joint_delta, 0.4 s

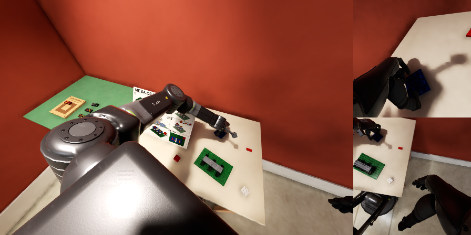R joints 66 80 -66 111 -81 82 -144, 333 -330 300, -57 29 -77, 81 8 -58, 96, tips 15 -12 123, 21 106 124, 4 106 125, -13 107 122, -28 104 102. L joints 68 16 -114 61 38 -34 77, 570 83 16, -1 0 -100, -99 15 1, 30, tips 16 -16 108, 16 -77 108, 7 -44 75, -10 -40 66, -21 -39 59. Torso joints 399. Base. Head 40 52. Camera 50 46 724, 47 40 -79, 64 -77 0

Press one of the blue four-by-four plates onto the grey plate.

L500500500500500500500490t501494498i501508500m500500500r500500500l501500500 B500500500
